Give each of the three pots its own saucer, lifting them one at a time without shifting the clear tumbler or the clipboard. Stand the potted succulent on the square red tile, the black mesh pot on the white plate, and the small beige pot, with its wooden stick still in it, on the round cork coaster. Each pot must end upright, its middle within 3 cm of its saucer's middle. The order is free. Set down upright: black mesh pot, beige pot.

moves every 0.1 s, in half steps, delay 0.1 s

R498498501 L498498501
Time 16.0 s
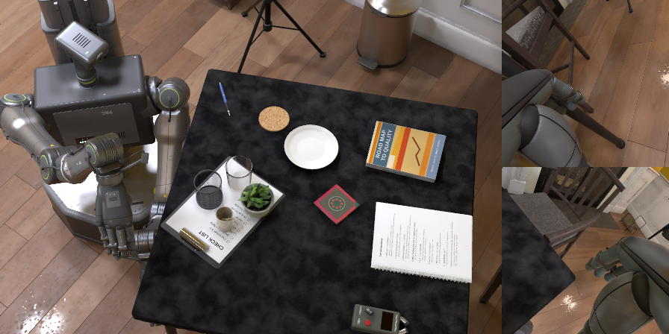C557 R419915469500600500517500401114t518487647i525624648m505625649r485625645l467623622e364922527 L419999469500600500483500599114t518513647i525376648m505376649r485375645l467377622e423999553

L496496501500502500500
L488492500500506500500
L479488501500512500500
L469482501500516500500
L458476501500522500500
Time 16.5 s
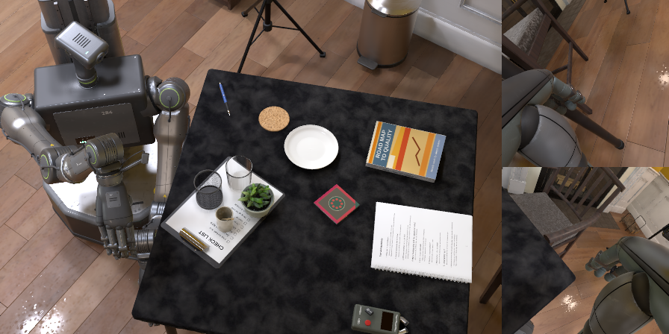C557 R419915469500600500517500401114t518487647i525624648m505625649r485625645l467623622e364922527 L418999469500600500485500599114t518513647i525376648m505376649r485375645l467377622e423999553

L448472501500528500500
L438468500500534500500
L433464500500538500500
L431460500500540500500
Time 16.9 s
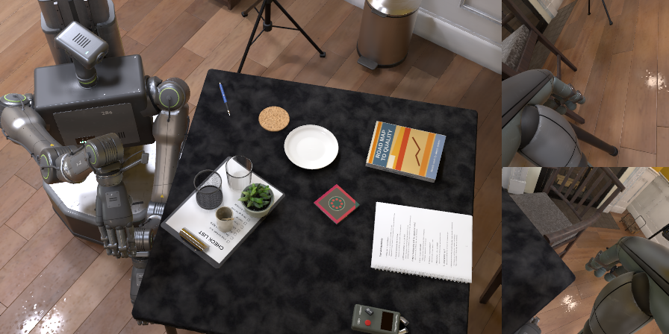C557 R419915469500600500517500401114t518487647i525624648m505625649r485625645l467623622e364922527 L410999468500600500499500600114t518513647i525376648m505376649r485375645l467377622e420999551

L432462502498538501500
L436464501498536501500
R498498504 L445470500498530501500
L457474500500526500500
